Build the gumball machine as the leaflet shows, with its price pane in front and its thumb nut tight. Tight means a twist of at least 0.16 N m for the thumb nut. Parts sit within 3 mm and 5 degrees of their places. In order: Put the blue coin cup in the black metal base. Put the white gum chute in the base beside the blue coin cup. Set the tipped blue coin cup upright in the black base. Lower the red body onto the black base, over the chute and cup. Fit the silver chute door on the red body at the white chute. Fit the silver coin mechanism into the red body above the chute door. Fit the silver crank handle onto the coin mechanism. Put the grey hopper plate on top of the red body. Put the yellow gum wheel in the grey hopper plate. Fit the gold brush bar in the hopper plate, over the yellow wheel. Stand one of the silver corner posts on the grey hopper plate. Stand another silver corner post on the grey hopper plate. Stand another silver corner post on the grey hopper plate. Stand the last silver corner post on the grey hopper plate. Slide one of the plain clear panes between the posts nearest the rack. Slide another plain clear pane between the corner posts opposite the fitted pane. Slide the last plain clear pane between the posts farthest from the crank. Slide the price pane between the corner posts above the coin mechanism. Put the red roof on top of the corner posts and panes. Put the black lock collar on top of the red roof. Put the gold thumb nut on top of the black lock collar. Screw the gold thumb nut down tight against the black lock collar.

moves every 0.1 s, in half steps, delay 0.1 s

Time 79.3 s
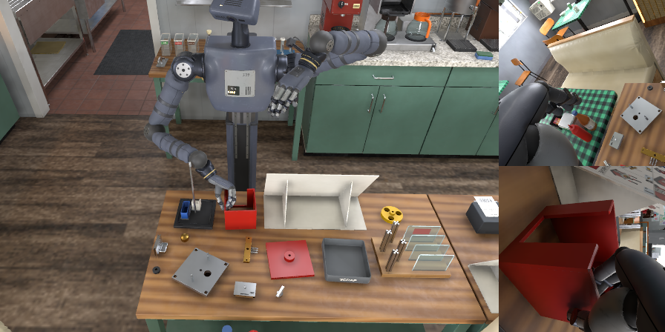C541 R477785520504577436600500507002t515537625i521553625m504553626r487554621l472553609e394751601 L526661511487598488570517569096t515512623i521394624m504394625r487393622l472396602e609638583

Rt505536480i498478489m501491494r501496498
Rt504534481r501496498
Rt503535481i492477489m501490495r500497499l501498500
Rm500490495
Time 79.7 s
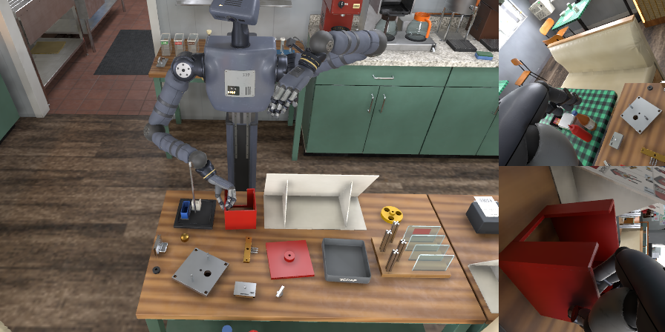C541 R477786520504577436600500507000t515539623i522552626m505553624r488553621l472550610e394751601 L526661511487598488570517569096t515512623i521394624m504394625r487393622l472396602e609638583

Rt505534481
hold
hold
R498492501
R498484501
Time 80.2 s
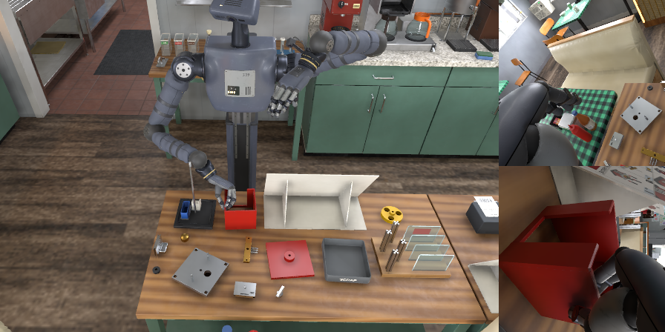C541 R477785520504577436600500507000t515539624i522552626m505553625r487553621l472549610e394751601 L526661511487598488570517569096t515512623i521394624m504394625r487393622l472396602e609638583

R497474500
R494468499
R497464500i497476488r501495498
R498464501e502500496
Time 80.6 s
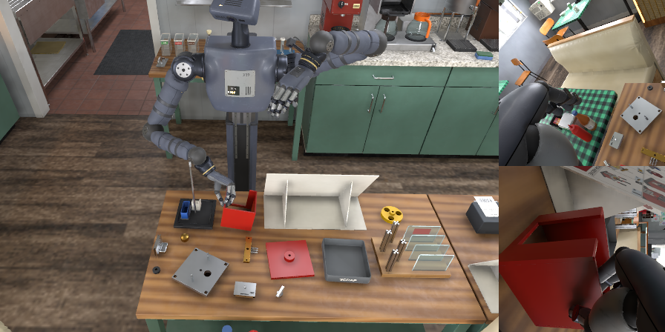C541 R476779520504577436600501507000t515539623i522552626m505553625r487555622l472549610e392750600 L526661511487598488570517569096t515512623i521394624m504394625r487393622l472396602e609638583

R501470502t506534482i497476487r501493497l502498499
R501480502
R500488500
R500494500500500497500
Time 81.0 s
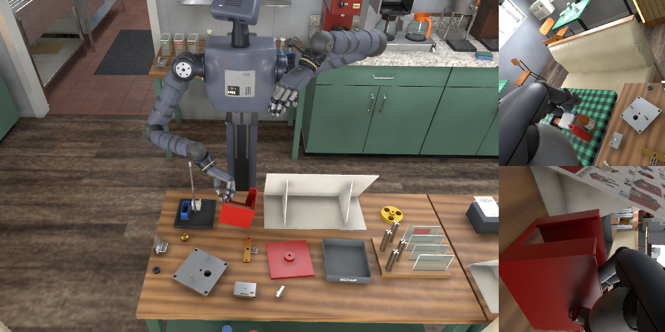C541 R476775520504577436600501507000t515539623i521552626m505553625r487554622l472549609e393750599 L526661511487598488570517569096t515512623i521394624m504394625r487393622l472396602e609638583

hold
hold
R499480506
R499460511
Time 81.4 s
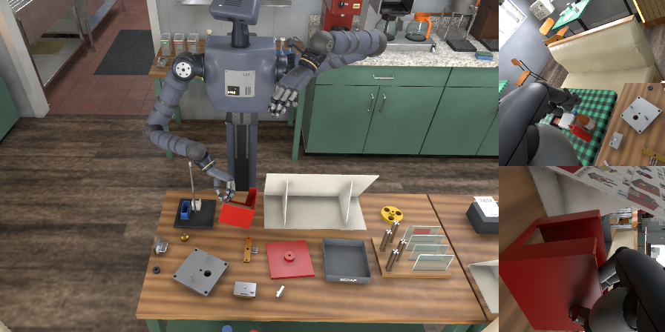C541 R476773520504577436600500507000t515539623i521552626m505553625r487554622l472549609e393750599 L526661511487598488570517569096t515512623i521394624m504394625r487393622l472396602e609638583

R499440511
R497428512
R494418512
R494418512
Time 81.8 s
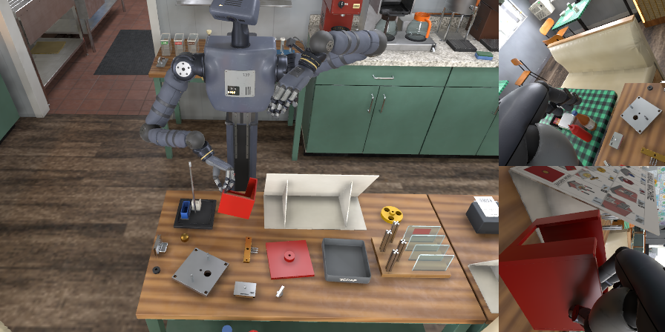C541 R475758523504577436600500507000t515539623i521552626m505553625r487554622l472549609e391747594 L526661511487598488570517569096t515512623i521394624m504394625r487393622l472396602e609638583

R498416510e504490463
R498414507
R501414507
R499418506
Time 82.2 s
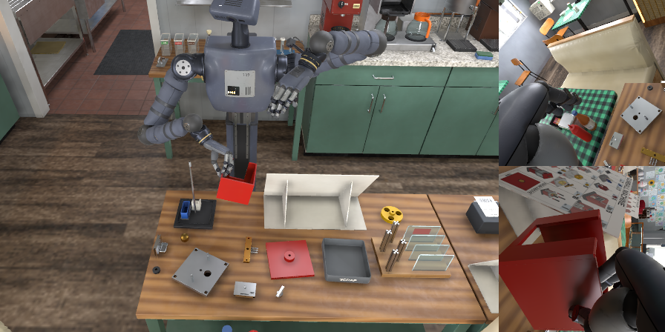C541 R474740524504577436600500507000t515539623i521552626m505553625r487554622l472549609e392744584 L526661511487598488570517569096t515512623i521394624m504394625r487393622l472396602e609638583

R499422506
R497422503e516476449
R494422502499500496500
R487424503500498490500
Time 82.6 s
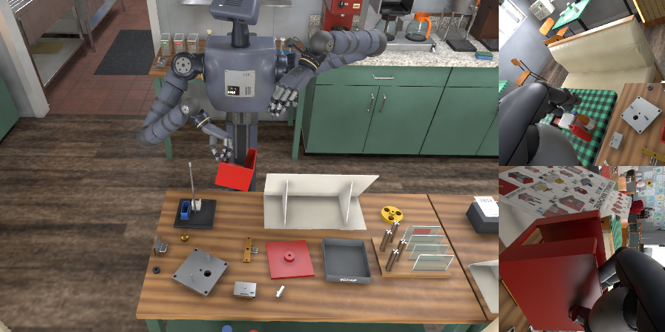C541 R474723525505577436600499507000t515539623i521552626m505553625r487554622l472549609e394738573 L526661511487598488570517569096t515512623i521394624m504394625r487393622l472396602e609638583

R473426498501498489500
R458430495500498487500
R441448496499498486500t506533482r501492496e464486516
R428470499500496484500
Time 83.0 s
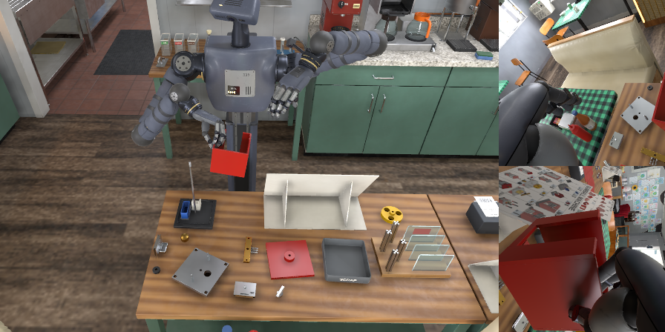C541 R465709525513576436599491509000t515539623i521552626m505553625r487554622l472548609e389732571 L526661511487598488570517569096t515512623i521394624m504394625r487393622l472396602e609638583

R423488500502496486500
R422496501500498487500
R420500503500498490500e466510566
R422500501499498493500
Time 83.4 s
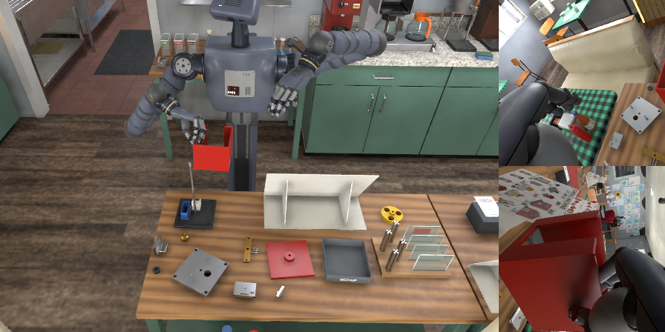C541 R448707525521575437598482511000t515539623i521552626m505553625r487554621l472548609e379734586 L526661511487598488570517569096t515512623i521394624m504394625r487393622l472396602e609639583

R420500500
R422500501
R437500502
R454502501
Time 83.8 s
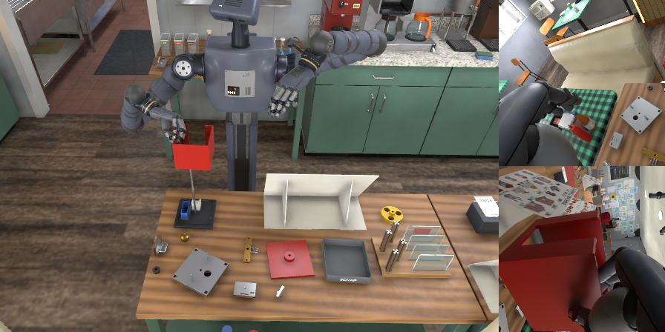C541 R432708525523574437597480512000t515538623i521552626m505553625r487554621l472548609e374733595 L526661511487598488570517569096t515512623i521394624m504394625r487393622l472396602e609639583

R477502500
hold
hold
hold
